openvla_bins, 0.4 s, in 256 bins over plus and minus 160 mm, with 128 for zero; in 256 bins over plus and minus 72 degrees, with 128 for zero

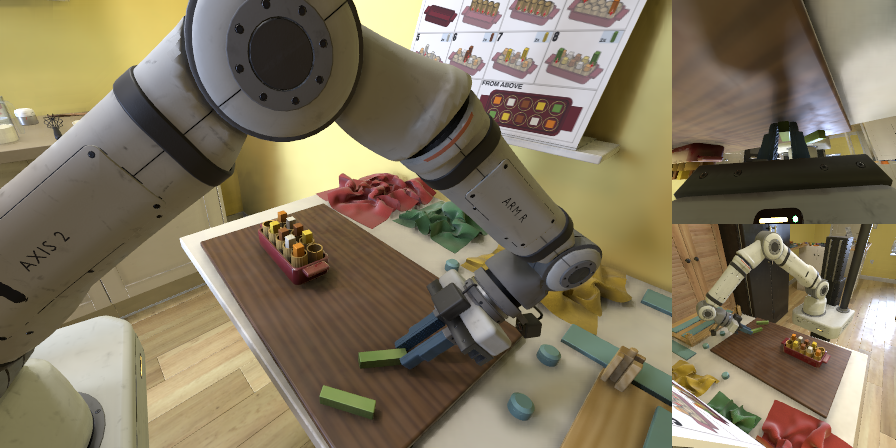R 101 179 434, -71 64 29, 12 51 -85, 16. Camera 404, 1 -86 -51

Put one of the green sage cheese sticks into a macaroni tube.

128 116 122 128 129 127 25
